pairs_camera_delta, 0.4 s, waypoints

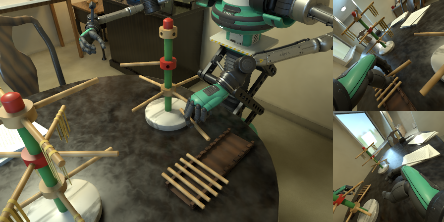R -285 -264 1006, 69 62 -37, -70 43 -57, 30, tips 15 24 124, 24 69 126, 6 69 125, -10 40 67, -21 39 59. L 86 34 748, -19 83 52, 88 -9 47, 8, tips 15 -36 124, 23 -59 125, 6 -58 126, -10 -41 57, -22 -41 51. Base. Camera 627, 0 -79 -61

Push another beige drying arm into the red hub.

R: position x=+0 y=+0 z=+0 grip=-1 thumb thumb_x=+0 thumb_y=+0 thumb_z=+0 index index_x=+0 index_y=-1 index_z=+0 middle middle_x=+0 middle_y=+0 middle_z=+0 ring ring_x=+0 ring_y=+0 ring_z=+0 little little_x=+0 little_y=+1 little_z=+0 | L: position x=-49 y=-76 z=+2 rotation rx=+0.8 ry=+15.0 rz=+8.7 grip=-8 thumb thumb_x=+1 thumb_y=-9 thumb_z=-2 index index_x=+0 index_y=+5 index_z=-2 middle middle_x=+0 middle_y=+5 middle_z=-2 ring ring_x=+0 ring_y=-1 ring_z=-1 little little_x=+0 little_y=+0 little_z=+0 | base forward=+0 left=+0 turn_left=+0.0
